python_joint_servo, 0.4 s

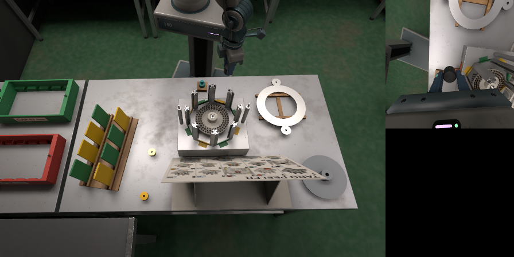R joints -1 30 44 131 -40 33 -43, 346 235 181, 0 0 -100, 86 51 0, 31. Torso joints 596. Base. Camera 917 293 848, -40 -15 -90, -30 95 -3
arm.servo_j([-0.024, 0.524, 0.775, 2.289, -0.704, 0.577, -0.756])
arm.gripper.move(0.031)
torso.move(0.596)
base.move(0.000, 0.000, 0.000)

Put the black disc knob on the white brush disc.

arm.servo_j([0.243, 0.652, 1.031, 2.068, -0.753, 0.857, -1.629])
arm.gripper.move(0.000)
